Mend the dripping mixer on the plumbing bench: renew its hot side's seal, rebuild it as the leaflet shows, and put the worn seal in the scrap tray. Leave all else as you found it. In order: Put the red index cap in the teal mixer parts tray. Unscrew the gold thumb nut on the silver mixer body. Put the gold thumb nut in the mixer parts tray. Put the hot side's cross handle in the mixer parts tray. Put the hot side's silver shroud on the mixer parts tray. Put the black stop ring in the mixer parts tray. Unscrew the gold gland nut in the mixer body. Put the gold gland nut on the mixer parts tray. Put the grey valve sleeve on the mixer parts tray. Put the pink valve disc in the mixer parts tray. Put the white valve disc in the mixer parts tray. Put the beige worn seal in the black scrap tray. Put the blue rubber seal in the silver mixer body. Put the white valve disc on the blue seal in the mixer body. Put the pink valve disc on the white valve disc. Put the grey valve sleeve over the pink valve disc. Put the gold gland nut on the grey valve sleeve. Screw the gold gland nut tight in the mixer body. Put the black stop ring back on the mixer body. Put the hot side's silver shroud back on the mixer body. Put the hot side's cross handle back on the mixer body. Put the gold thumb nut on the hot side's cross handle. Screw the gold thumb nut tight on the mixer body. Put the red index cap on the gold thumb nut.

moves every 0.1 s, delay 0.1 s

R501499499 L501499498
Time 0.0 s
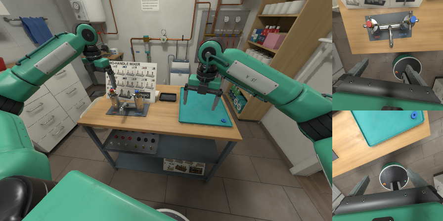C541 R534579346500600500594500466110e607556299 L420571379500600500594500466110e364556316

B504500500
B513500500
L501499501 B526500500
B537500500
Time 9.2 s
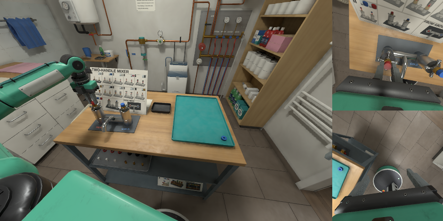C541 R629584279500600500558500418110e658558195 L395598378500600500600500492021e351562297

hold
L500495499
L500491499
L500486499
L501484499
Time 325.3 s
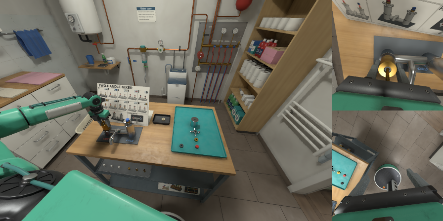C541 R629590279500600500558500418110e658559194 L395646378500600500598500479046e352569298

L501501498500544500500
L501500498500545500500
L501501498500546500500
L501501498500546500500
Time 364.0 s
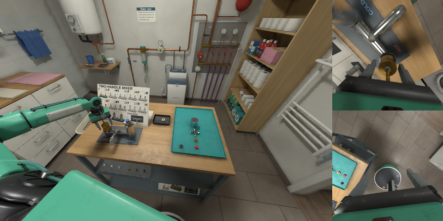C541 R629591279500600500558500418110e658559193 L395647377500600500420500440064e352572297

L501476499500485500500
L500473499500483500500
L500472498500482500500
L500472498500482500500
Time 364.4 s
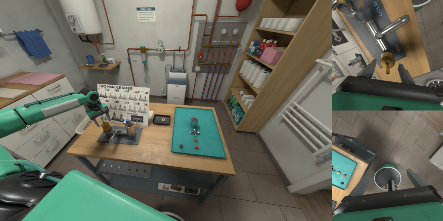C541 R629591279500600500558500418110e657559193 L395637377500600500434500425064e351569296

L500472499500482500500
L501472499500482500500
L504474499500482500500
L511481497500482500500
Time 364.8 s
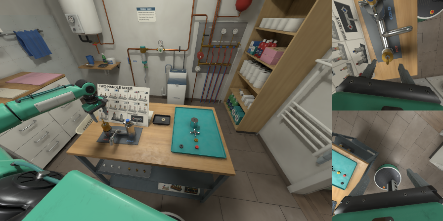C541 R629591279500600500558500418110e658559193 L395626377500600500457500410064e350567295

L521488495500482500500
L532494492500482500500e507513512
Re500501503 L542498491500483500494
L549500489500483500500e514523522
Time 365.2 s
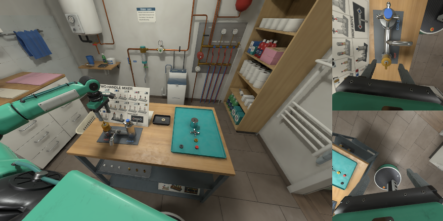C541 R629592279500600500558500418110e658559193 L406622375500600500482500402064e352570298

L552500488500482500494
L553497488500482500494
L554500487500482500494
L554501488500482500494
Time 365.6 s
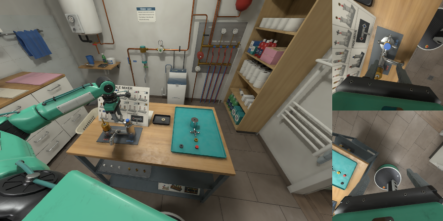C541 R629591279500600500558500418110e657559193 L428621371500600500508500400048e358579308

L554502488500482499495
L553503488500482499500e532518530
L553506487500482500500e532510530
L553508487500482500500e533505529
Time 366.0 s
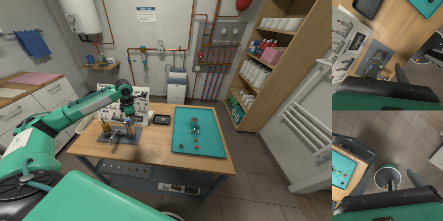C541 R629591279500600500558500418110e657559193 L451622366500600500535501406044e371589320

L553511488500482499500e534503528
L551514488500482499500e536505526
L551516488500482499500
L551516488500482499500e541512521
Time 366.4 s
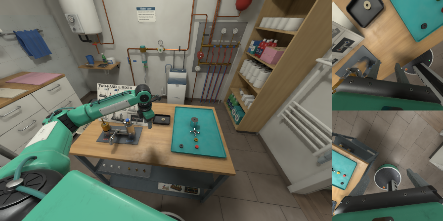C541 R629591279500600500558500418110e657559193 L474627361499600500558501419044e385592332

L551517488500482499500e542507520
L550516488500482500500
L550516487500482500500
L550517488500482499500
